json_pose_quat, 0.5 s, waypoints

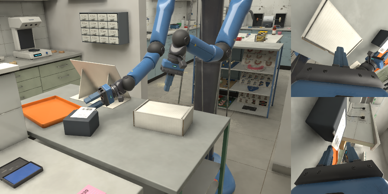R 715 -342 89, 83 -47 -30, 40 13 91, 44. L 566 -8 174, 14 -21 -97, 53 -81 26, 0. Base. Camera 1535 413 526, -82 -45 -35, -47 88 -2
{"right": {"position": [0.715, -0.342, 0.089], "rotation": [0.553, 0.624, 0.509, 0.213], "gripper": 0.044}, "left": {"position": [0.566, -0.008, 0.174], "rotation": [0.125, 0.949, 0.286, 0.037], "gripper": 0.000}, "base": [0.000, 0.000, 0.000]}

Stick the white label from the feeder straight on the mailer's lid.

{"right": {"position": [0.716, -0.343, 0.090], "gripper": 0.004}}
